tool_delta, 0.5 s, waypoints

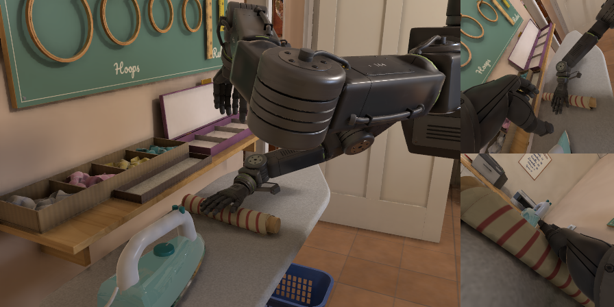R -14 488 928, -30 85 -44, -49 -53 -69, 25, tips 48 87 62, 22 120 81, 4 129 86, -15 122 81, -33 103 72. L 14 171 817, 0 100 0, 25 0 -97, 62, tips 12 -2 104, 18 -77 106, 3 -76 105, -11 -76 103, -23 -76 91. Base. Camera 1366, 0 30 95, 100 0 0

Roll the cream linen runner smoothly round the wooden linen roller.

R502479478500499499500t499500500i500500500m500500500r500499500l500500500 L500500500500500500501t500500500i500500500m500501500r500500500l500499500 B500500500
